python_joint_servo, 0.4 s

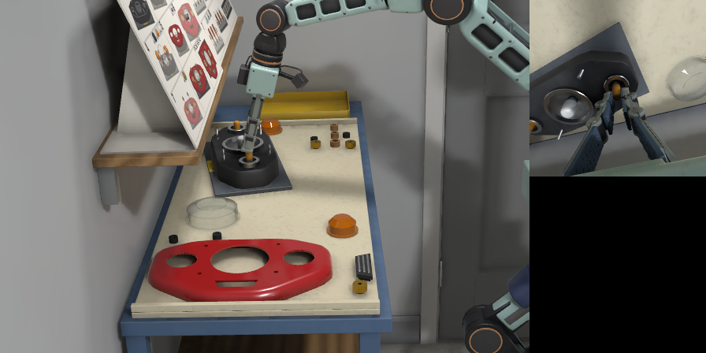R joints -6 41 -23 66 20 62 -17, 699 -68 115, 26 0 -97, 0 100 0, 13. Torso joints 231. Base. Camera 524 1719 809, 7 -91 -40, -100 -6 -5
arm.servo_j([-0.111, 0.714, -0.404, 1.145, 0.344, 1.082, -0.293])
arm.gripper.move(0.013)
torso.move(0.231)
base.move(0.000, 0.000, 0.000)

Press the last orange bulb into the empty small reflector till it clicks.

arm.servo_j([-0.109, 0.725, -0.398, 1.164, 0.348, 1.053, -0.298])
arm.gripper.move(0.007)
